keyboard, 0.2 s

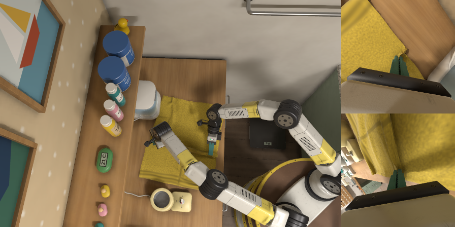R 90 1621 323, -8 77 -63, 19 64 75, 2. L -224 1617 385, -27 96 1, -41 -12 90, 2. Camera 2526, -8 94 32, 100 8 0

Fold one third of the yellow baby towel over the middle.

R> r3 s2 x2 L> r2 s2 x2
